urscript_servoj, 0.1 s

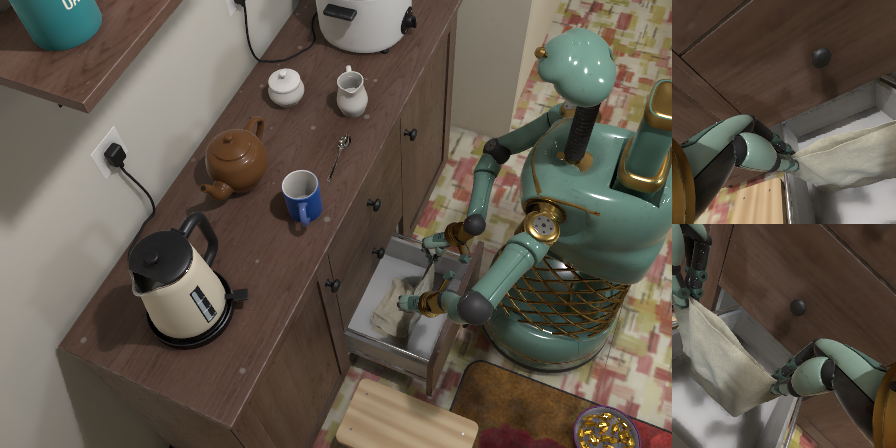R joints 55 -15 75 76 18 78 -74, 327 145 385, 0 14 -99, 100 7 1, 0, tips 11 33 106, 19 40 105, 3 43 106. L joints 104 76 15 115 -17 32 -40, 327 303 384, 7 -24 -97, -96 -29 0, 0, tips 12 -32 106, 18 -42 105, 4 -40 106. Torso joints 302. Camera 16 1059 2068, 30 -46 -84, -90 -42 -10
servoj([0.9561, -0.2610, 1.3133, 1.3332, 0.3162, 1.3622, -1.2939]) # right
rq_move(255) # right
set_thumb([0.011, 0.033, 0.106]) # right
set_index([0.019, 0.040, 0.105]) # right
set_middle([0.003, 0.043, 0.106]) # right
servoj([1.8194, 1.3228, 0.2694, 2.0113, -0.2970, 0.5571, -0.6926]) # left
rq_move(255) # left
set_thumb([0.012, -0.032, 0.106]) # left
set_index([0.018, -0.042, 0.105]) # left
set_middle([0.004, -0.040, 0.106]) # left
set_torso([0.302])

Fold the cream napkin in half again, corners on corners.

servoj([0.8884, -0.2737, 1.2903, 1.2618, 0.3232, 1.3031, -1.2947]) # right
set_thumb([0.014, 0.049, 0.101]) # right
set_index([0.016, 0.032, 0.102]) # right
set_middle([0.004, 0.038, 0.103]) # right
servoj([1.6237, 1.2709, 0.3628, 1.9336, -0.3938, 0.5309, -0.5688]) # left
rq_move(254) # left
set_thumb([0.014, -0.050, 0.101]) # left
set_index([0.017, -0.032, 0.101]) # left
set_middle([0.004, -0.034, 0.103]) # left
